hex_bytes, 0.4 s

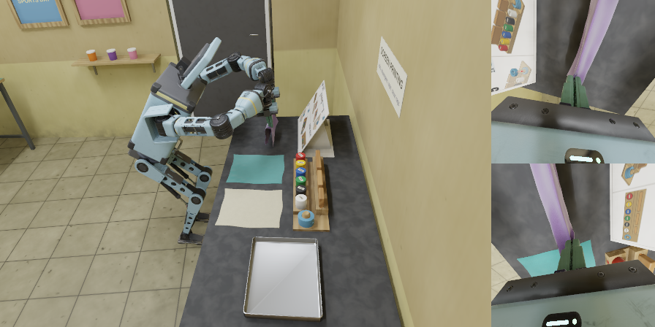R 55 964 1703, 15 99 -1, 98 -15 -12, 2. L 79 962 1896, 14 99 -2, -98 14 12, 2. Base. Camera 1112, -5 58 81, 100 9 0

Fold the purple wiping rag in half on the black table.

7EF6798DF7A27F97F2F717F69888FB859800808FF2800800800
